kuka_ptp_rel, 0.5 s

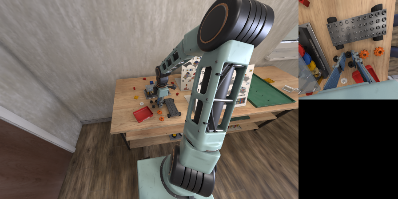R joints 25 28 28 116 -20 41 -82, 460 -18 27, 0 -1 -100, -99 -12 0, 23. Torso joints 230. Base. Head -8 48. Camera -2 124 605, 66 -9 -74, -14 -99 0

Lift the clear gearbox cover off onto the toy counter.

PTP_REL {A1 -0.01, A2 0.02, A3 -0.03, A4 0.01, A5 -0.05, A6 -0.05, A7 0.02}
GRIP(38.4)
